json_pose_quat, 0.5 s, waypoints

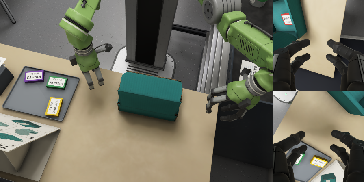R 498 -89 107, 6 5 -100, 75 66 8, 56, tips 18 -36 147, 18 36 146, -18 35 146, -18 -36 147. L 523 363 150, 14 -34 -93, 8 94 -33, 36, tips 19 26 146, 18 -26 147, -18 -27 147, -18 26 147. Base. Camera 886 173 841, -45 -11 -88, -27 96 2
{"right": {"position": [0.498, -0.089, 0.107], "rotation": [0.019, 0.413, 0.910, 0.034], "gripper": 0.056, "thumb": [0.018, -0.036, 0.147], "index": [0.018, 0.036, 0.146], "middle": [-0.018, 0.035, 0.146], "ring": [-0.018, -0.036, 0.147]}, "left": {"position": [0.523, 0.363, 0.150], "rotation": [0.077, 0.027, 0.982, -0.172], "gripper": 0.036, "thumb": [0.019, 0.026, 0.146], "index": [0.018, -0.026, 0.147], "middle": [-0.018, -0.027, 0.147], "ring": [-0.018, 0.026, 0.147]}, "base": [0.000, 0.000, 0.000]}

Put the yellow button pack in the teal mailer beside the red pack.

{"right": {"position": [0.561, -0.163, 0.099], "rotation": [0.009, 0.134, 0.991, 0.029], "index": [0.018, 0.035, 0.146]}, "left": {"position": [0.524, 0.363, 0.150], "thumb": [0.018, 0.026, 0.147], "middle": [-0.018, -0.026, 0.146]}}
